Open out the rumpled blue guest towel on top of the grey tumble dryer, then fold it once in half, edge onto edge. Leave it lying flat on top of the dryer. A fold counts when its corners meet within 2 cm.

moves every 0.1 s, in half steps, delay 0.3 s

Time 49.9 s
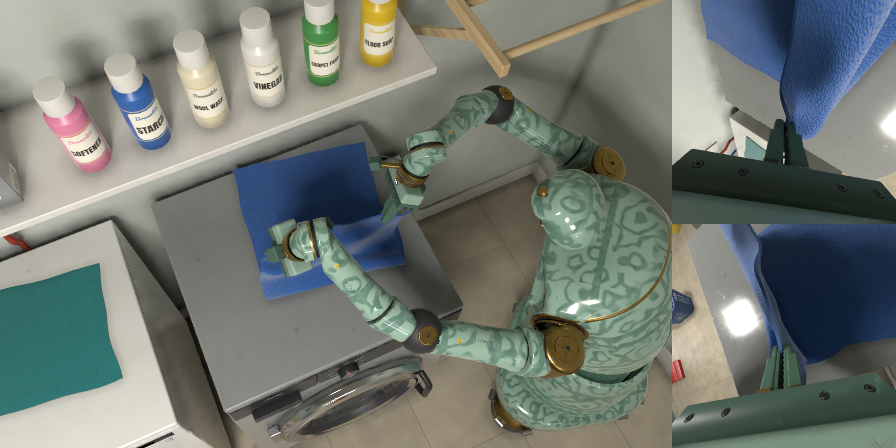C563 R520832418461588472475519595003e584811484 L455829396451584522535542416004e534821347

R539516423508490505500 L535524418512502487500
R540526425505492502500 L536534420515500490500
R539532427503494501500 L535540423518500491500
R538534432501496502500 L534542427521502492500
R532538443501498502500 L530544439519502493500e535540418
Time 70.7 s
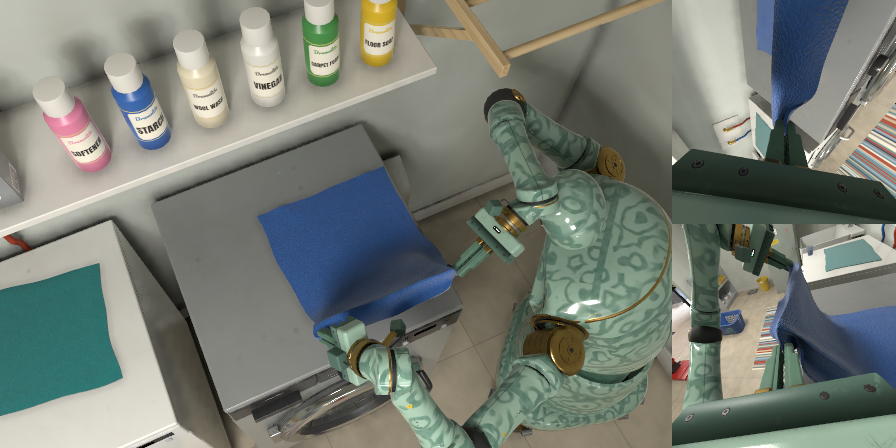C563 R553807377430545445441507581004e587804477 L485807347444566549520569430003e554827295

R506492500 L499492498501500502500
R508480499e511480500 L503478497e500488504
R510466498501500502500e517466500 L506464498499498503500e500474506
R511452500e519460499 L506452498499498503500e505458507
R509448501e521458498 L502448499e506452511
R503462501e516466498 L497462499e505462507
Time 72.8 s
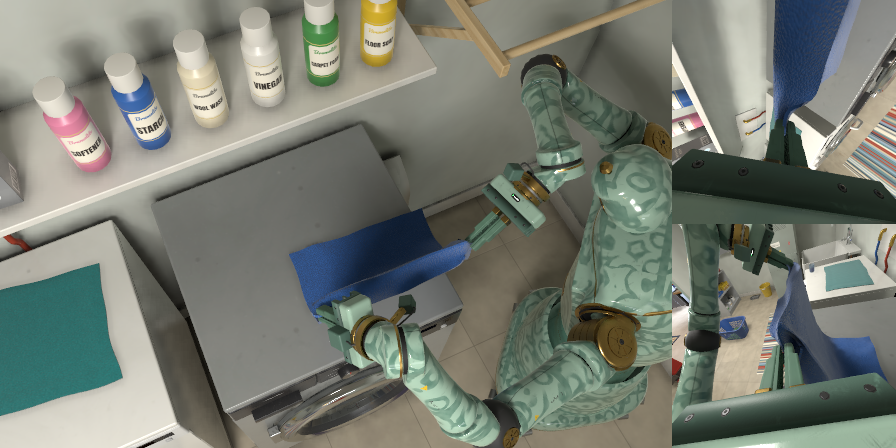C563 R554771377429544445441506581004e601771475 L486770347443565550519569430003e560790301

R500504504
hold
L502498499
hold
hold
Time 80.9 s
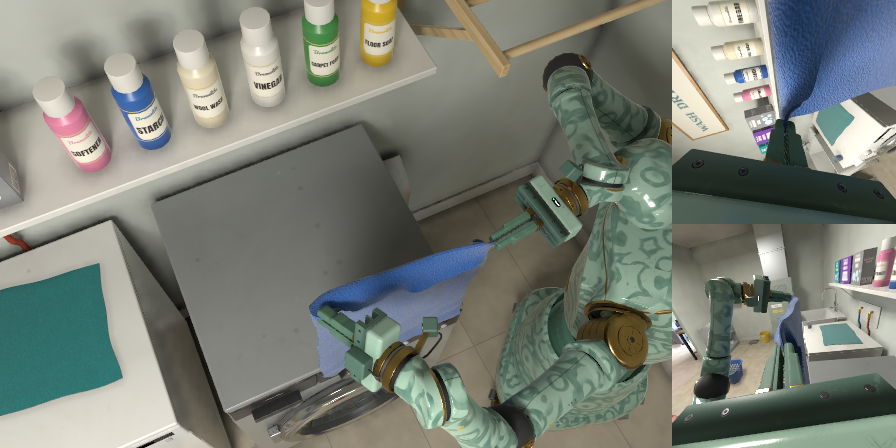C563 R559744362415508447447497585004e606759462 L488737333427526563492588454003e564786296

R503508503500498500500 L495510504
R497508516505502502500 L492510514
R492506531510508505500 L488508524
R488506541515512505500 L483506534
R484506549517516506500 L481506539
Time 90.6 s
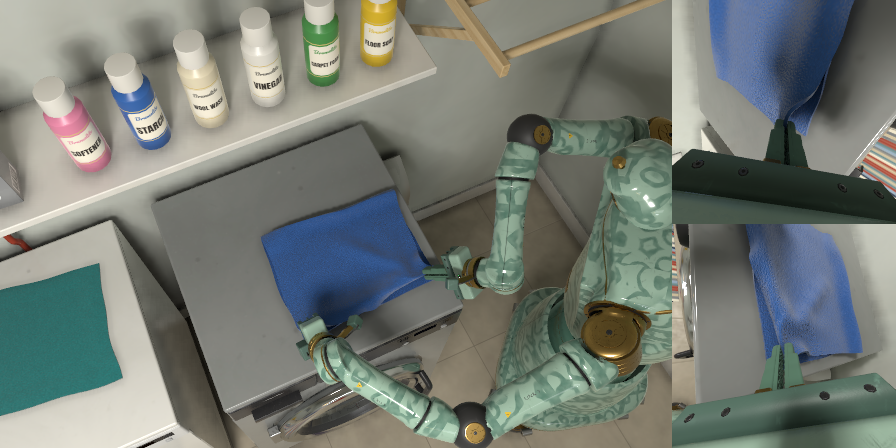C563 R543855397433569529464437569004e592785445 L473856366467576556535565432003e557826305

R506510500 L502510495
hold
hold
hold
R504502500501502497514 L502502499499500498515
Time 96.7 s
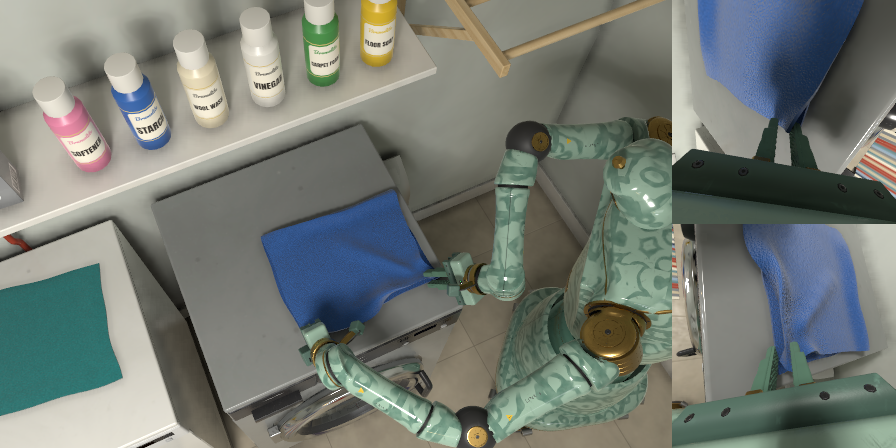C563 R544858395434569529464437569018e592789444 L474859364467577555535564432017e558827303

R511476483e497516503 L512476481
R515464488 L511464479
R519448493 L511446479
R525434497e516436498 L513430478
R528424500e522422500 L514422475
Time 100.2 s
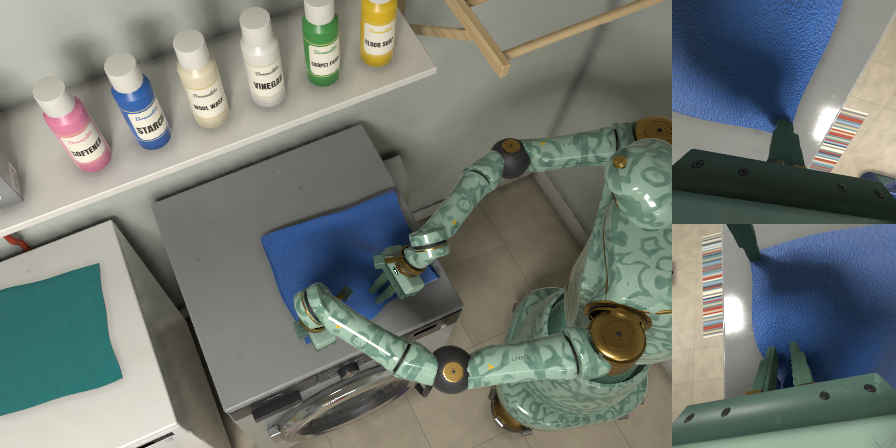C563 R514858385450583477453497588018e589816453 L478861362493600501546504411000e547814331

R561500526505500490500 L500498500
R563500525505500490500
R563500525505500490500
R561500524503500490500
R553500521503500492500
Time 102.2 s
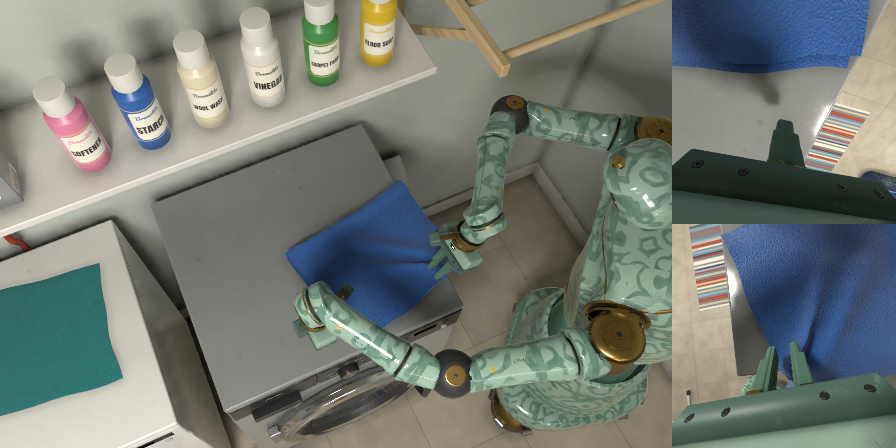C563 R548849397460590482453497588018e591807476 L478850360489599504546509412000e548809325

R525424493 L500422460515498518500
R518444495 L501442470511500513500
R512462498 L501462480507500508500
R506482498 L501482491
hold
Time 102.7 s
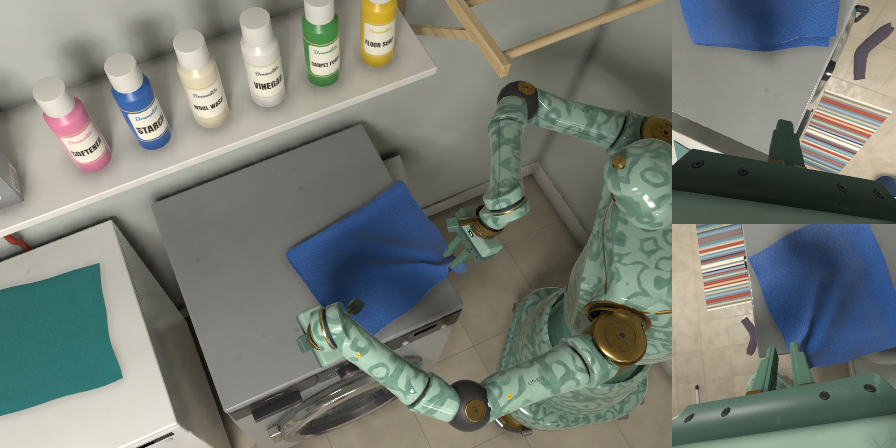C563 R555830396460590483453496588018e593793475 L478830349474595517544527415000e553804310

L500498500
hold
hold
hold
hold
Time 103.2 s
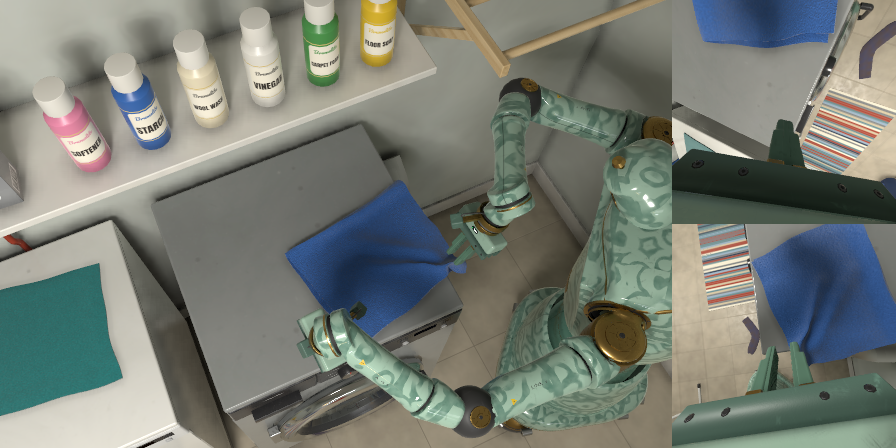C563 R555828395461590483453497588018e593792475 L477828348473595518544529415000e553804309

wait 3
R495506510 L508506510501500502500
R490514523499502498500 L515516522499500503500
R479528540500502496500 L525530542498500505500
R469538554502502495500 L533540558496500506500
R464544563502502495500 L538548567494500507500
R461546566502504493500e510538537 L540550571494500507500
R461546566502504493500 L540550571494500507500
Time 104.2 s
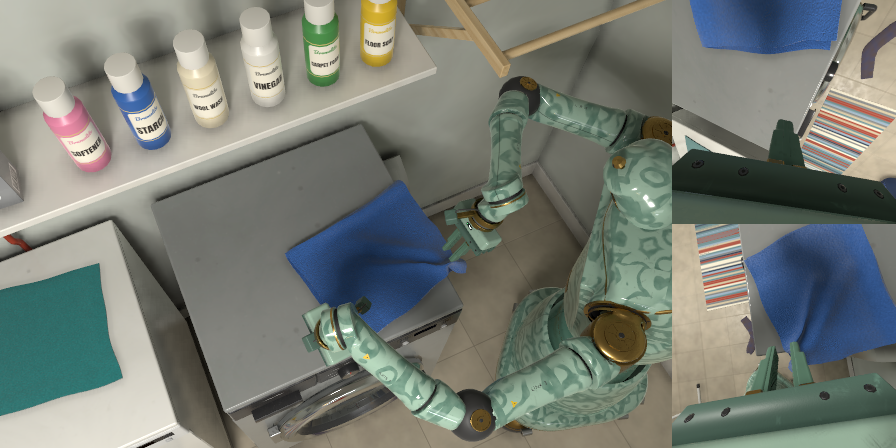C563 R552832401462591483454497589018e594796481 L481833355470594517543529415000e554808307

R462546564502502495500 L539550569496502506500
R467548560502502495500 L537550563496502506500
R472548551 L531548554496500506500
R481550535501502497500 L521546537
R489550517 L512542519
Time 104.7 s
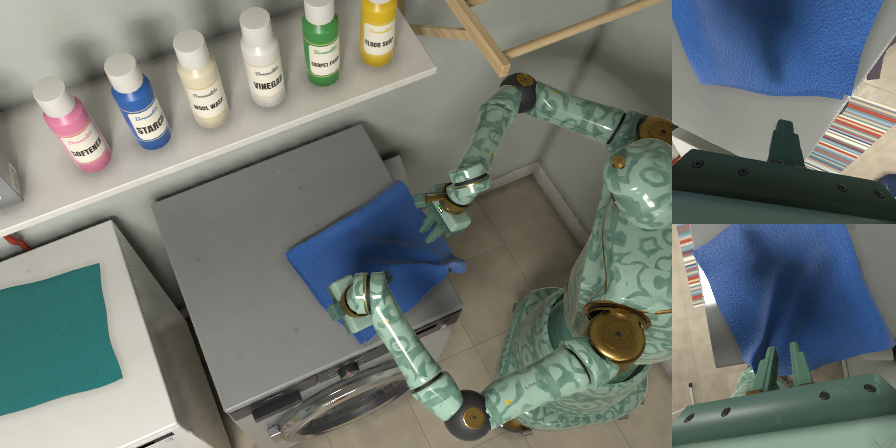C563 R541845419468593485456499590018e596805489 L491847373464593512541527413000e553814310

R498544505 L506536504500500500500
R501534502 L503530501
R502524499 L500520500
R499512498 L498512501
R494504496 L490506502
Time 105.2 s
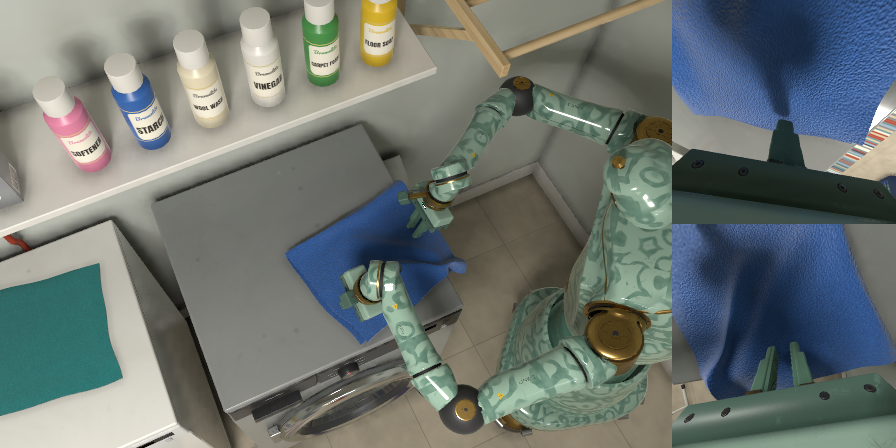C563 R537858425469594486457499590018e597812491 L495858380462592510541526413000e552819312

R486504497 L480502503
R477504496 L468502506
R474504495 L458502507
R471504492 L454502509
R469504492 L453502507
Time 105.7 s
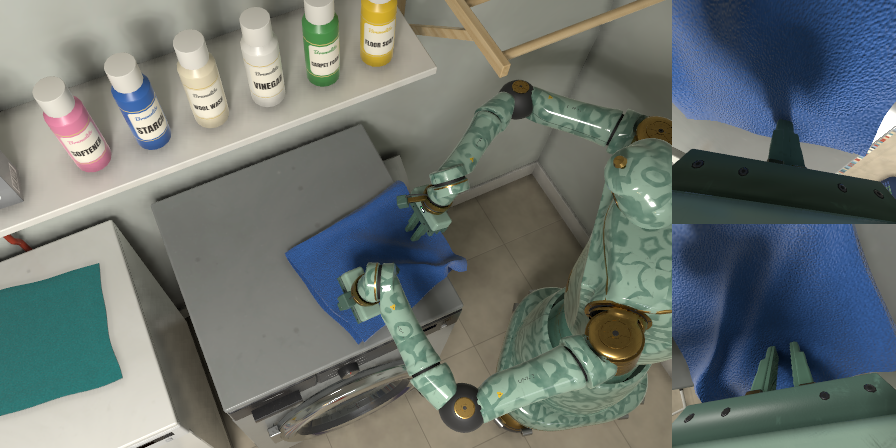C563 R535860425469594486457499590018e597813489 L492860381463592510541526413000e551820315

R467504493 L454502509
R467504493 L454502509
R467504493 L454502509
R467504493 L454500509
R467504493 L455500511
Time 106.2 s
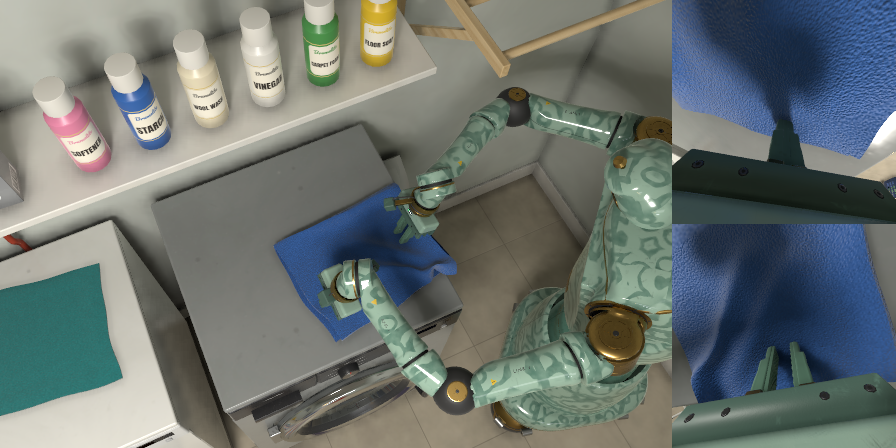C563 R527860423469594486457499590018e594813483 L480861383463592510541526413000e549820325

R469504492 L455502511
R472504494 L460500509
R478502493 L470500505
R485498495 L480498503
R493492498 L490492502
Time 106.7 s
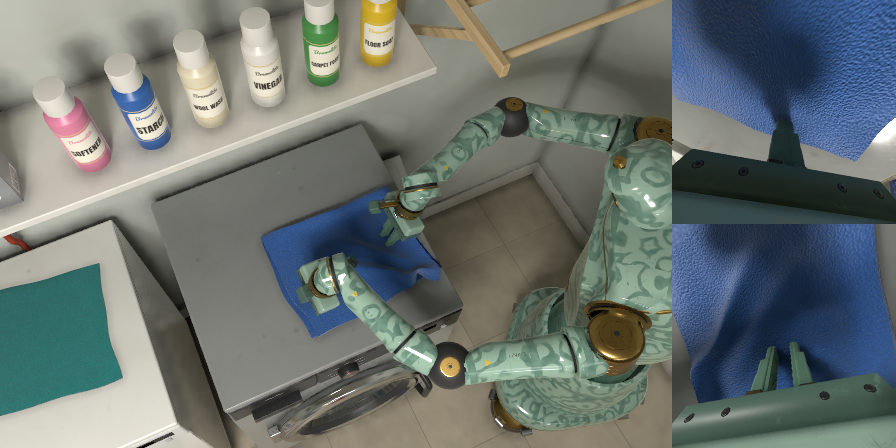C563 R519860421469594486457499590018e591812475 L469861386463592510541526413000e546818338

R497478499 L496480501
R501462497 L499466498
R512452491501500502500 L505458490
R526450484 L508456476502502499500
R544454470501500502500 L510456458505502496500
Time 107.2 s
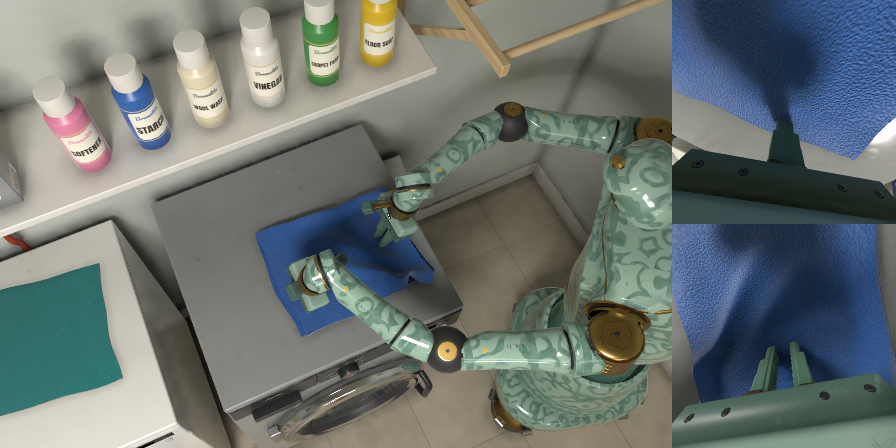C563 R516857421469594486457499590018e591809473 L465858387463592510541526413000e546815341

R562456459503502503500 L513456444506502493500
R572458453503502503500 L516456434508502493500
R575460450503500503500e503478501 L517458432508502493500
R575460450503500503500 L516458430508502493500
R575460450503500503500 L515458432507502491500
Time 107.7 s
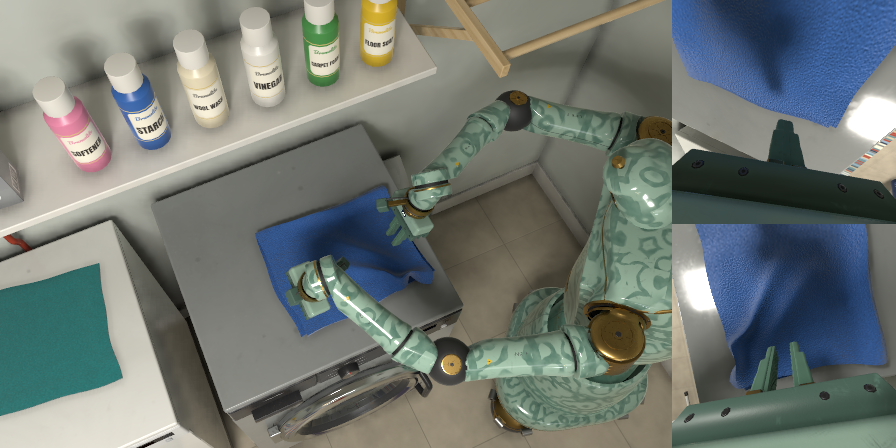C563 R527845413467593488458496591018e592801476 L467846376465593514541528413000e547812329

R573462451503500503500 L516458434505500492500
R568464455 L516460440506500493500
R553472465501502502500 L513470455504502494500
R533482479 L506482472503502497500
R515492490 L503490486
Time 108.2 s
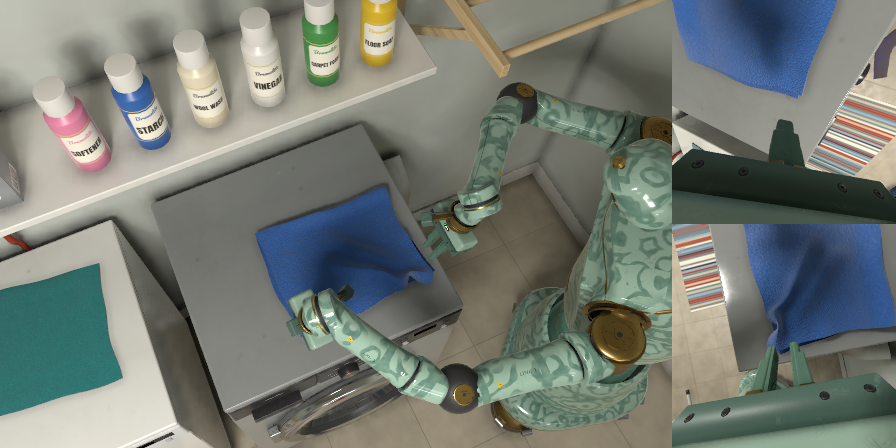C563 R547835401463592491458492590018e592793473 L471835358472594520542531415000e550807317

hold
hold
L501500502
hold
hold
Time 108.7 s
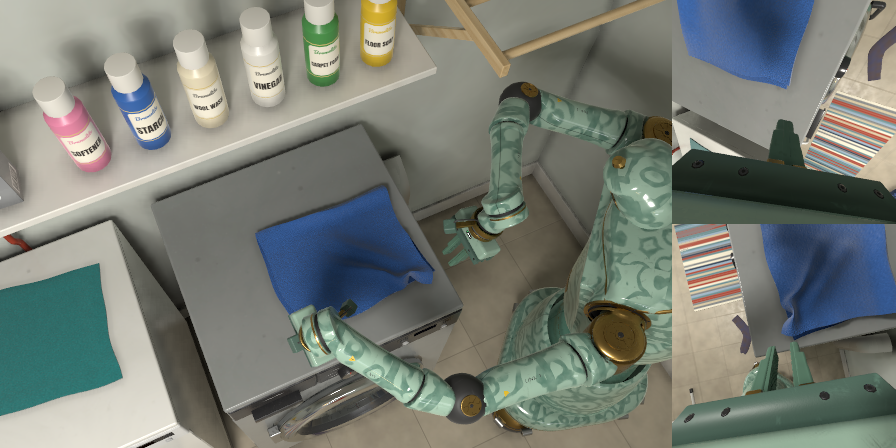C563 R553831397462592492459491591018e592791471 L473832352474594523541532415000e550806315

R497510499502500495482 L501506504499500496540
R490526497502500489500 L504512509496500495540
R481548496503498480500 L505524518493500492540
R476562494503498475500 L504534522489500489516
R474572493505500473500 L506540526489502487500
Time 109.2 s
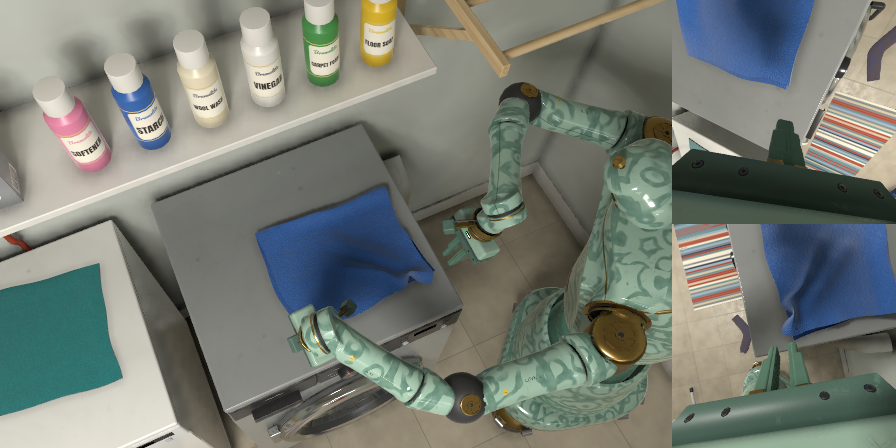C563 R553833396465593492459492591000e592792470 L473833353475594522542531415027e550806317

R474570495505500473500 L506540528488502485500
R483564496503500480500 L506542528488500485500
R490556497500500489500 L504540528489500487500
R497544499 L507532523489500489500
R500532500500500500500 L505524519492500490500
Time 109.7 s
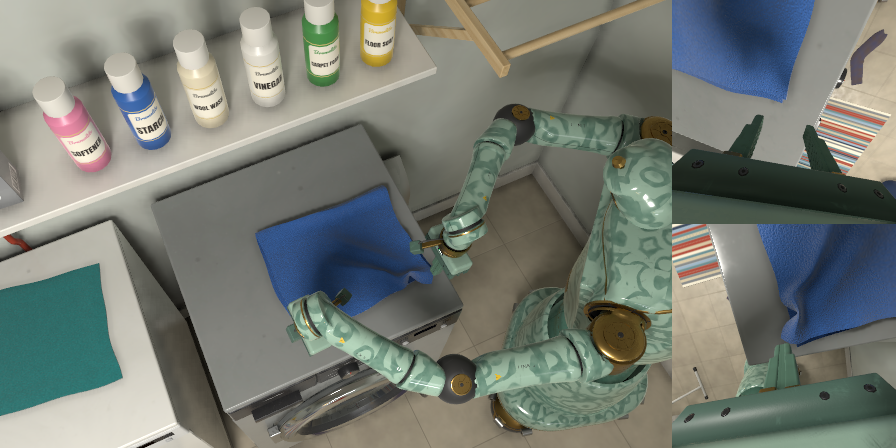C563 R546851395488599496457499590000e589801460 L474843360487598513544517412056e547807329

R502524499 L504518516495500493500
R502520499 L502514512497500497500
R504514500 L502508506497500499500
R510508503 L503504503497500499500
R519506504e501512513
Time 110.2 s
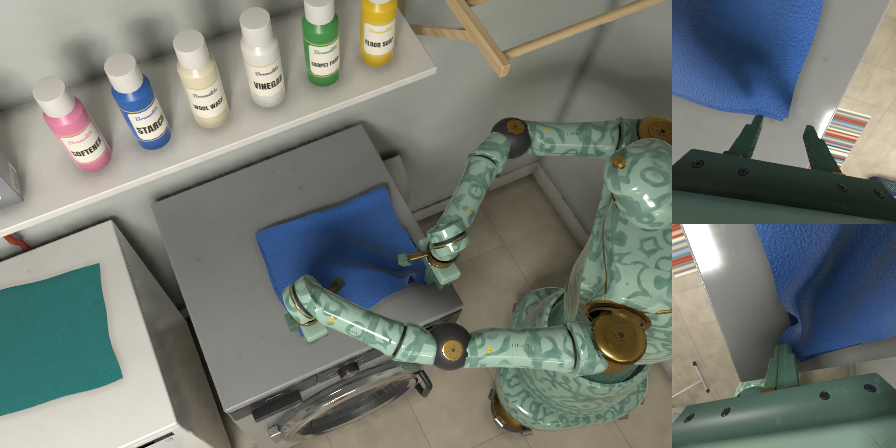C563 R545861395491600496457500590000e589807459 L475851365496600505545507411056e546807342

R524506506
R526506507
R526504505
R519504506
R514502503
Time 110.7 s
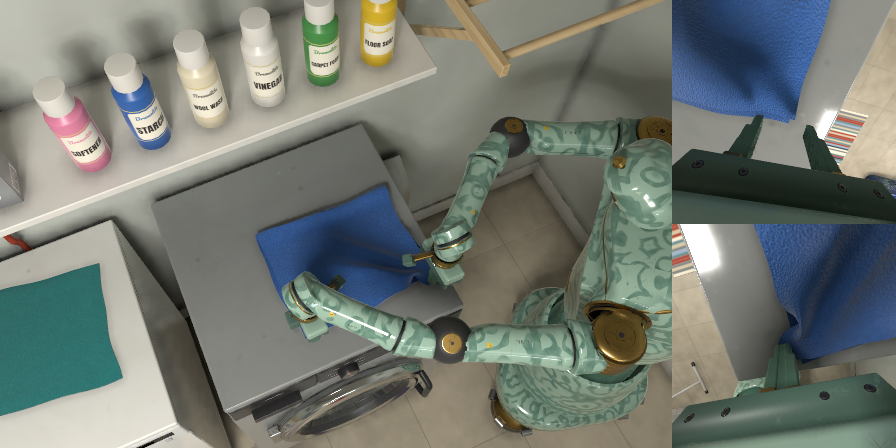C563 R548862396490599496457500590000e589808462 L475852366497600504545505411056e546807343

R509496501 L500498500
R506486500
R506468500499500503500
R510452498497500508500
R516442496494500513500
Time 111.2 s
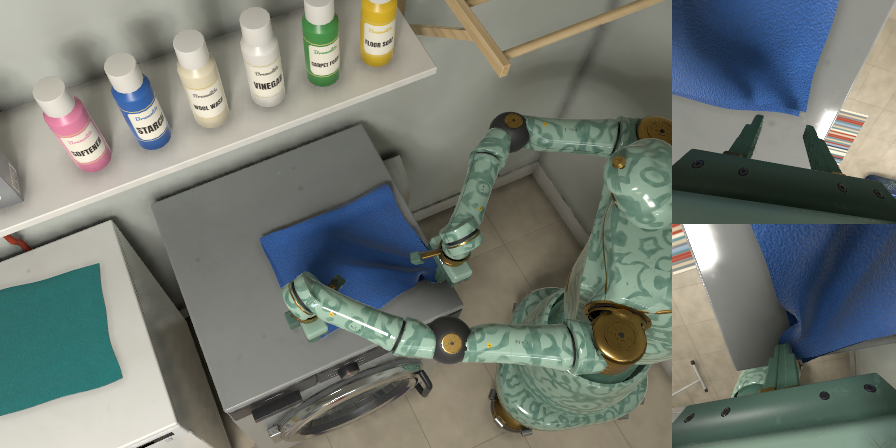C563 R552861396491600496457500590000e589807464 L475852366497600504545505411056e546806343

R518440497493500515500
R516452498493500515500
R510468498495500510500
R506484498
hold
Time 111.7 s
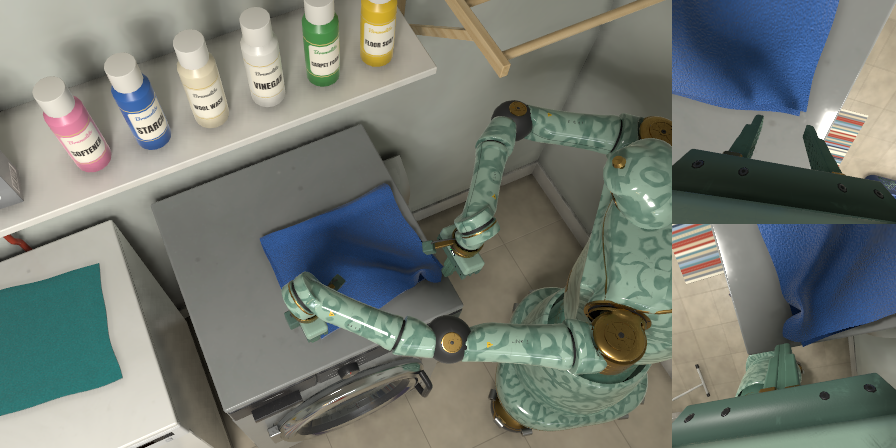C563 R555848396481598492457499590000e590801470 L475852366497600504545505411056e546806343

R502500499500500500500
hold
hold
L506502500
L513508501
L520516503
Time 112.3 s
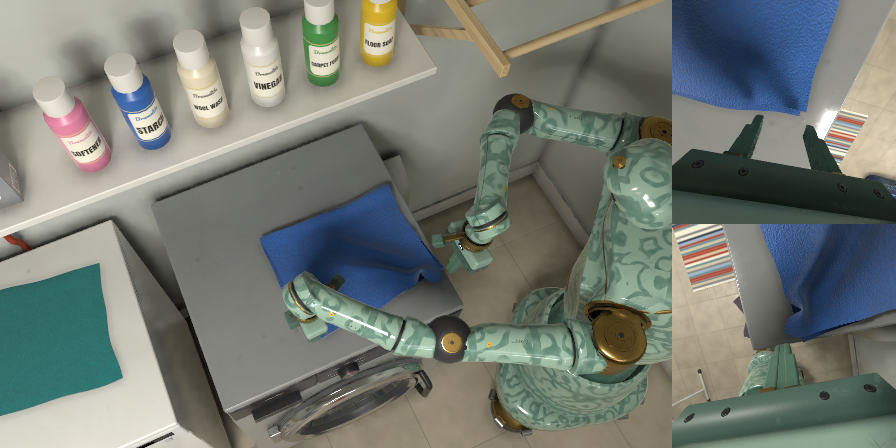C563 R556845396478597490457499590000e590800470 L475852366497600504545505411056e546806343

L527522505
L527526505
L520530503501498497500
L511528502e505510485
L504522500500500500500
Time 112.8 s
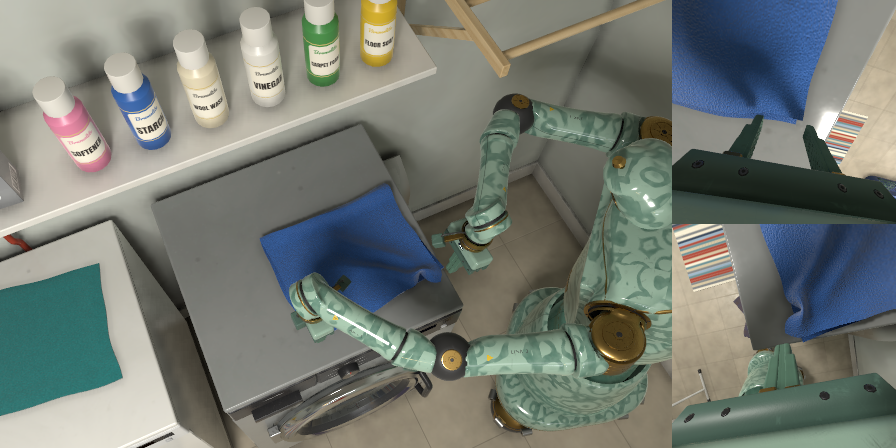C563 R556845396478597490457499590000e590800470 L479856367496600504545505411056e547813333

L502512499
R502498499 L502508499
hold
hold
hold
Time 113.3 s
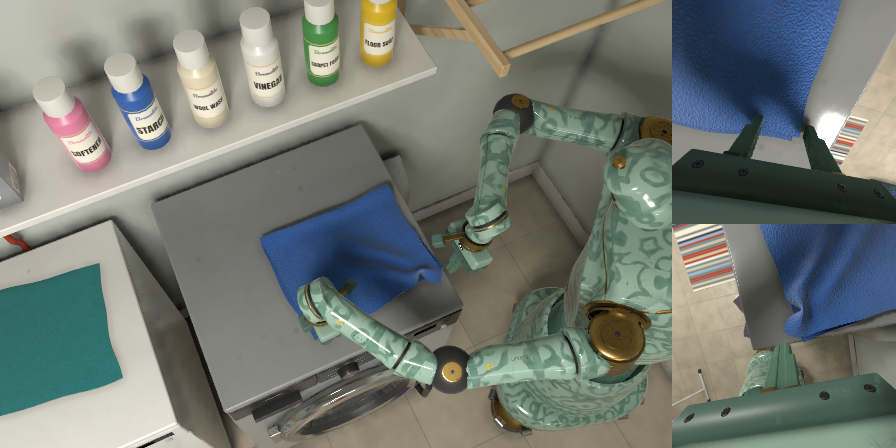C563 R556845396478597490457499590000e591800470 L481862367497600504546505411056e547815331

L500504500497500499500
L500504500495500498500
L500504500
hold
hold
L502504499497500499460
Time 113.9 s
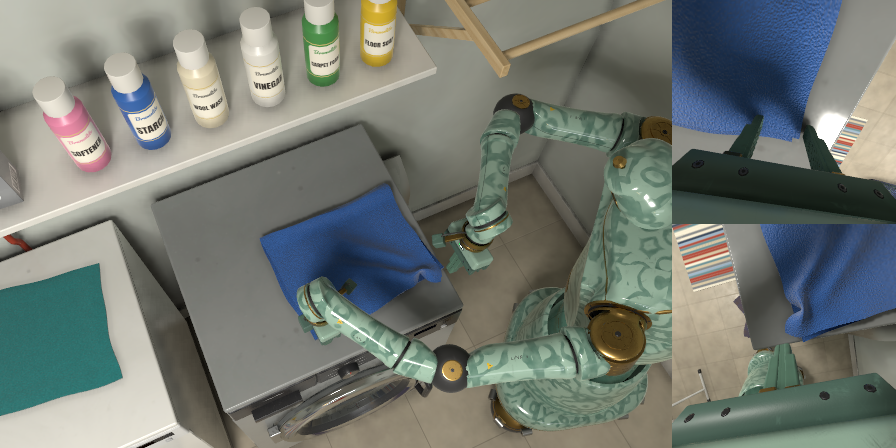C563 R556845396478597490457499590000e590800470 L481862367497600503546504411056e547815332

L502504499497500499460
L502506499499500498490
L500506500500500500491
L501506502500500500471
hold
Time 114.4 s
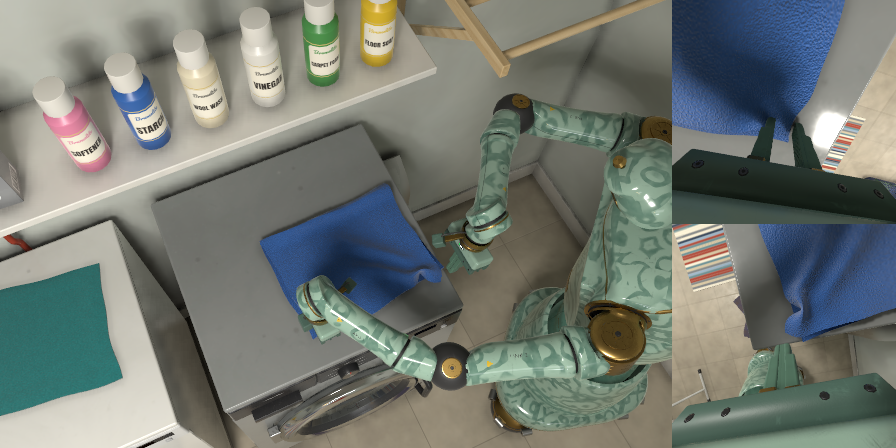C563 R556845396478597490457499590000e590800470 L481862367498600502546503411029e547815332

L499506498497500499500
L499510498
hold
hold
L499508498
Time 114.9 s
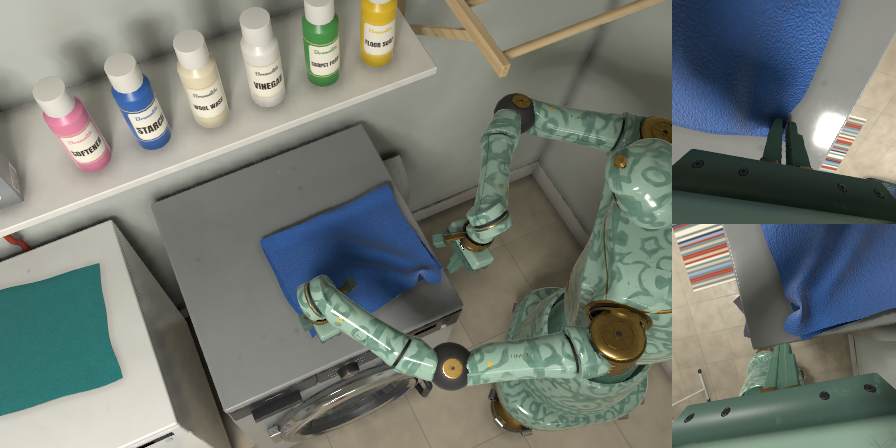C563 R556845396478597490457499590000e591800470 L481861368498600502546503411007e547815333

L499506498
L499502498
L500498496
L500492494
L501488491
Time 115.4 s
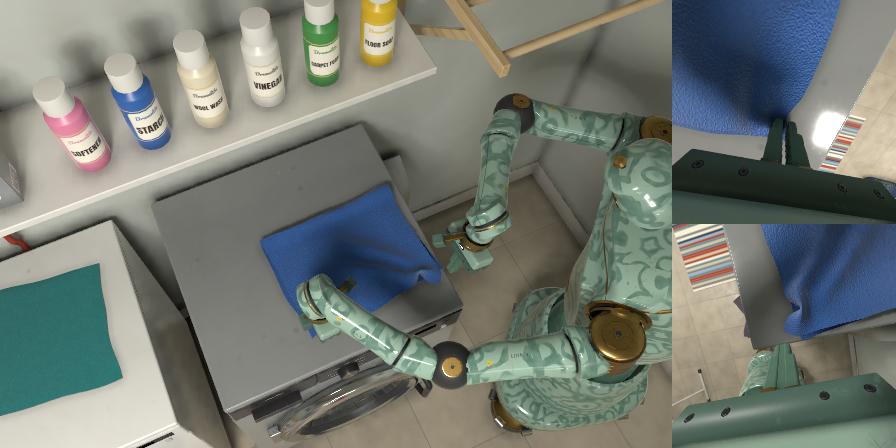C563 R556845396478597490457499590000e590800470 L481861368498600502546503411005e547814333

L501486491
L501486491
L502490493
L502492495
hold
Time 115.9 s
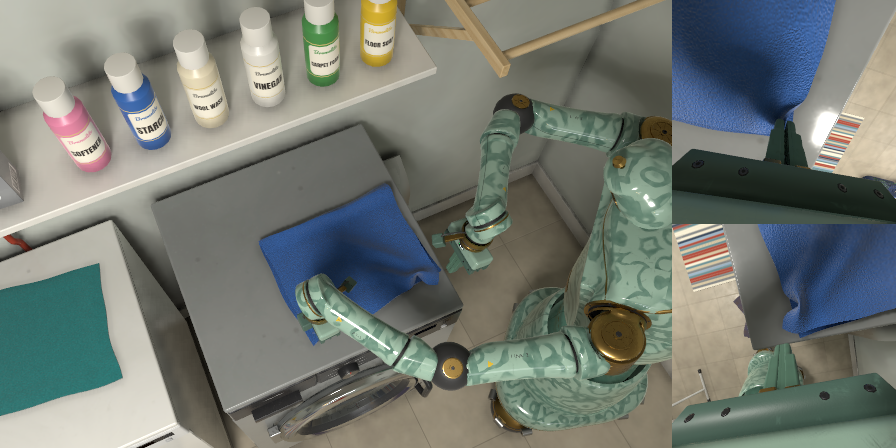C563 R556845396478597490457499590000e590800470 L481857366498600502546503411002e547813332

hold
hold
R492512501502500495500 L502502499500500500510
R481528501506500487500 L502506499
R473544502509500479500 L500512500
R472552504509500479500 L500514500
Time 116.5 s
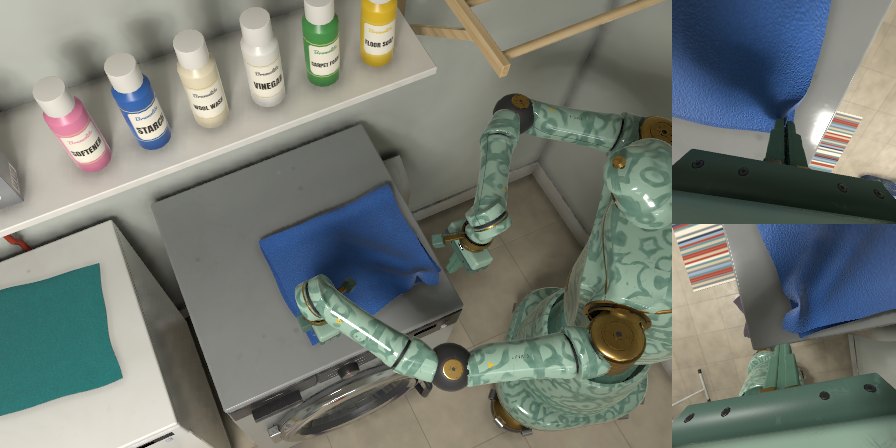C563 R556845396478597490457499590000e590800470 L481857365498600502546502411002e547812331

R480548503506500487500 L502512499
R492540501502500495500 L502510499
R500532500 L503506501
R503524501
R503516501 L500502500
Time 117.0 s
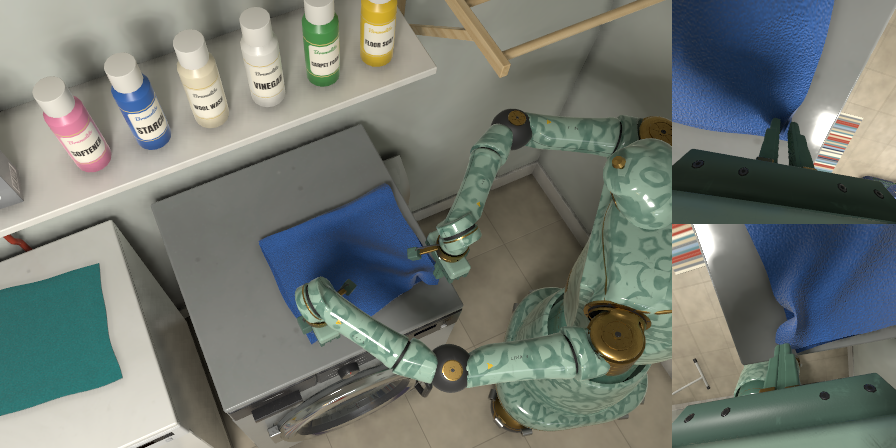C563 R550857396493600497457500590000e589805461 L481860365498600502546502411012e547814331

R502510499
R502508499
hold
hold
hold
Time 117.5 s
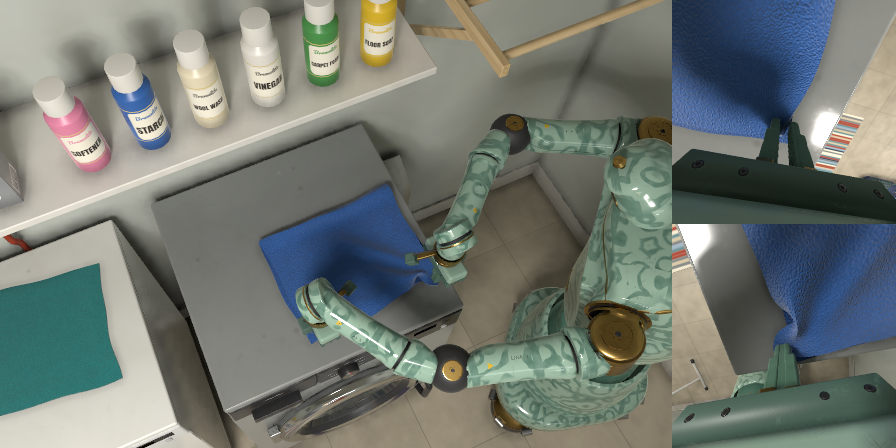C563 R549862396493600497457499590000e589807462 L481861365498600502546502411012e547814331

L502498499500500500494
L502498499500500500494
hold
L500500500500500500495
hold
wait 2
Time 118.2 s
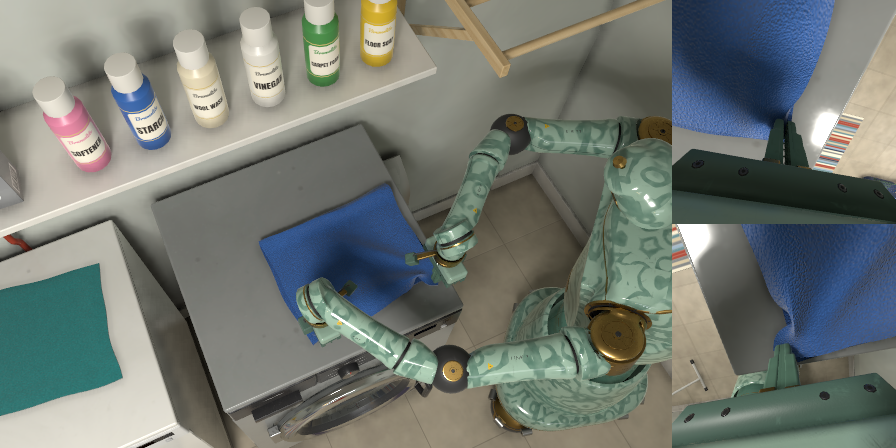C563 R549862396492600497457499590000e589807462 L482861365498600502546502411002e547815331

hold
hold
hold
L497500499
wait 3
L499496498505500502500
L497492497511500507500
L491488493517500511500
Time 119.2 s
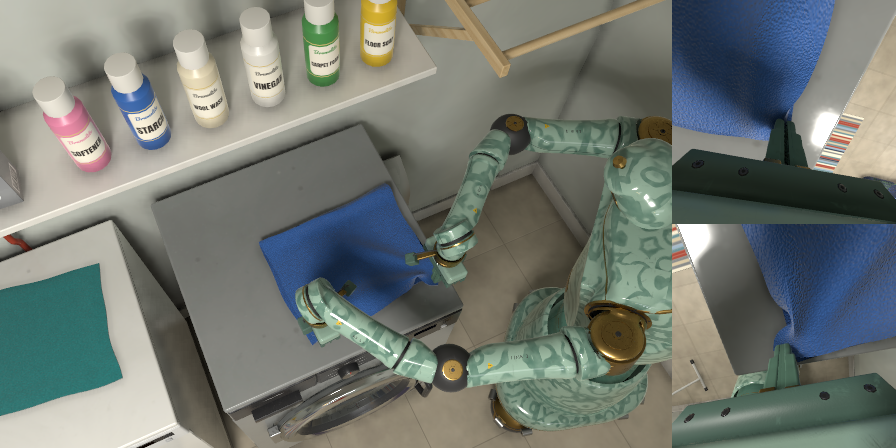C563 R549862396492600497457499590000e589807462 L481861365498600502546502411002e547814331

L486486490520500514500
L483486489520500514500
L480490486520500514500
L476494488518500513500
L476496488514498510500
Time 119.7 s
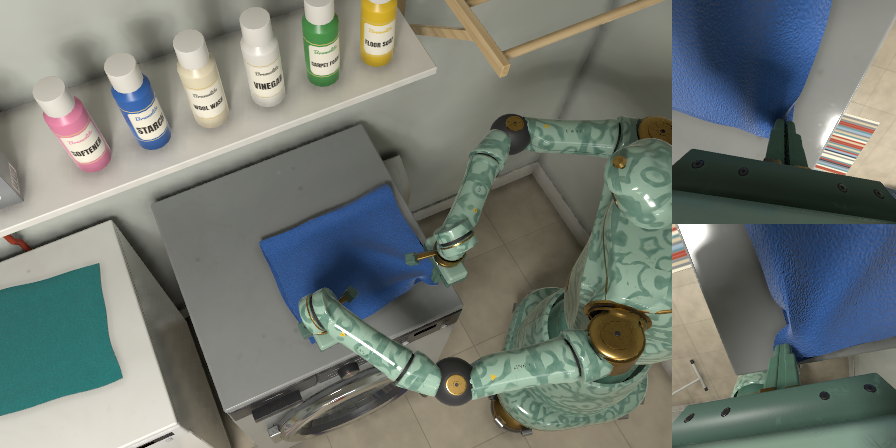C563 R549862396492600497457499590000e589807462 L479858364490598515545518412002e549816322

L481498488510498509500
L485498489
L491498493502500506500
hold
hold
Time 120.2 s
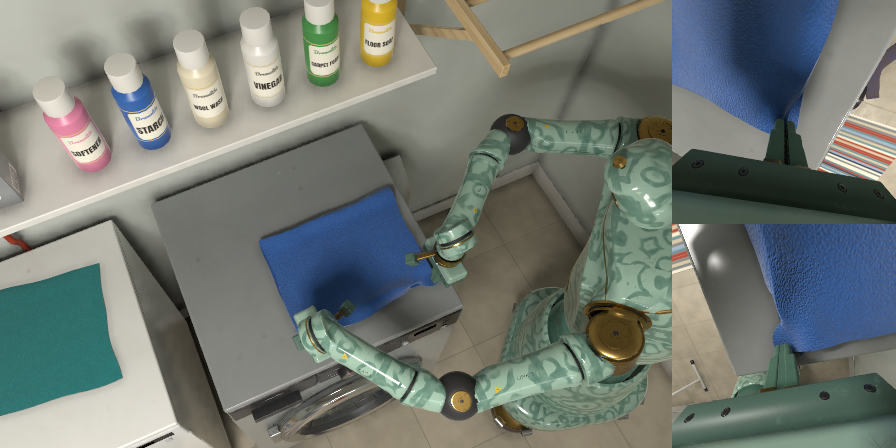C563 R549862396492600497457500590000e589807462 L475857361483594528543533416002e550818318

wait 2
R503500501
R504492500
R506476500500500500500e501494502
R507462502499500503500
R513452499498500505500
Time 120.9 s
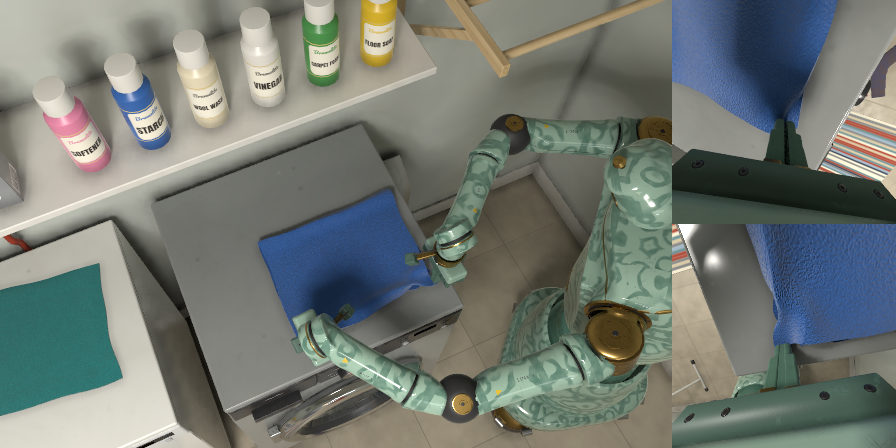C563 R549861396492600497457500590000e589807462 L474857361481594529542534416002e550818317

R516450498497500508500
R515458499497500508500
R511472500
R506486500
R504496499500500500500
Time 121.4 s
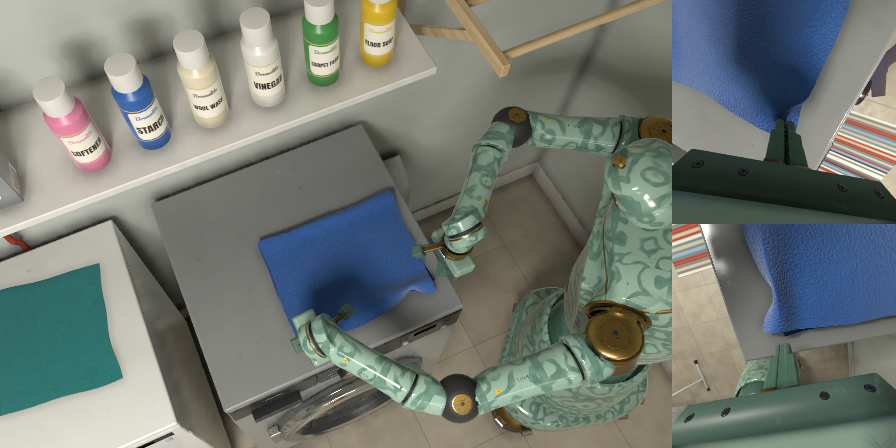C563 R552851396488599495457500590000e590801466 L474857361481594528542534416002e550818318

hold
hold
R502500499501496504530
R502502499505492507500
R502502499508486510500
R501502497509478514500
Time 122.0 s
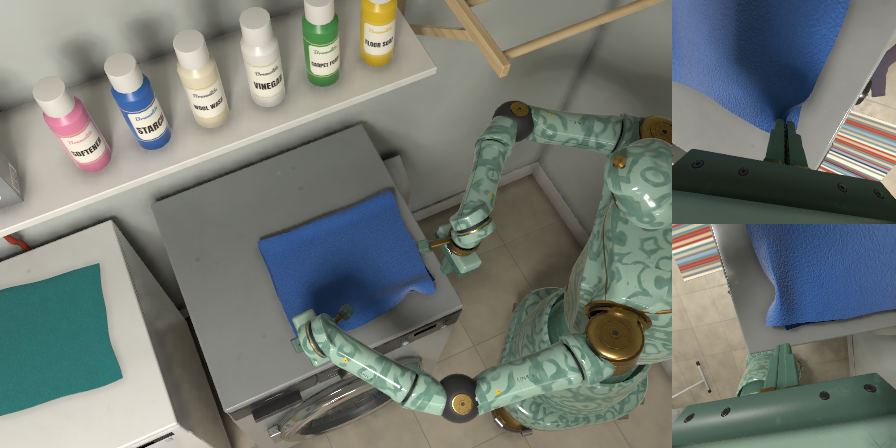C563 R553848396487599494457499590000e590800466 L474857361481594528542534416002e550818318

R503502497513474517500
R504502499513474518500
R503502497513474518500
R503502497513474517500
R503502497513474517500
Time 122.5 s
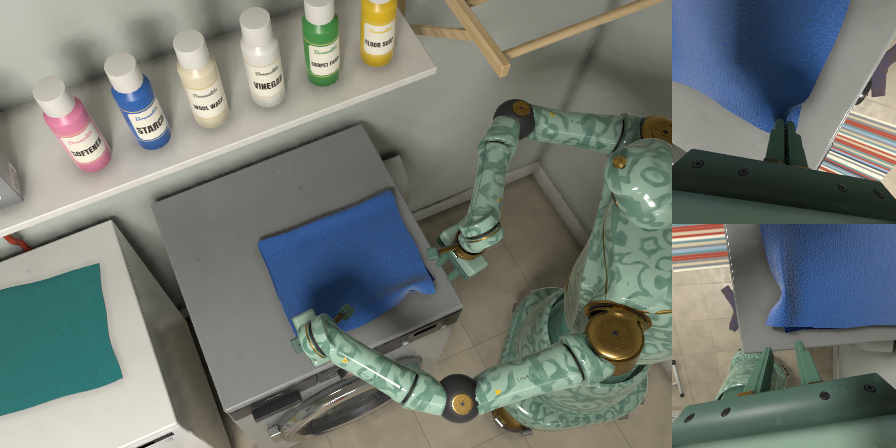C563 R554849396475597500442486580030e590797465 L474857361481594528542534416002e550818318

R503500497513474518500
R503502497513474518500
R503502497513474517500
R503500497513474517500
R505500496513474518500
